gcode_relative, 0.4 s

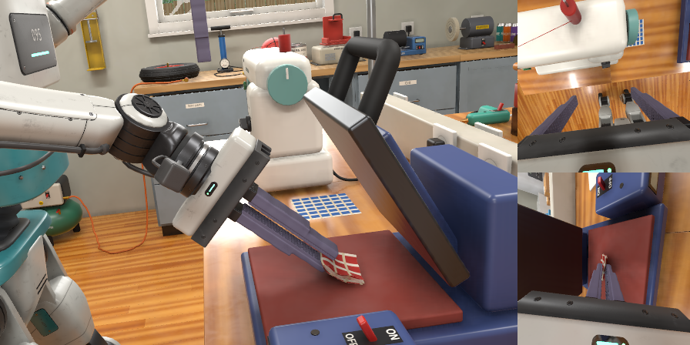R 542 -417 77, 76 -13 -64, -63 11 -77, 8. L 432 88 287, 0 0 -100, 0 -100 0, 128. Camera 433 -945 348, 8 95 -29, 99 -11 -9

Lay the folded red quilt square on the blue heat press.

T1 G91 G1 X-2.5 Y0.2 Z-0.4 A0.0 B0.0 C0.0 S17.2
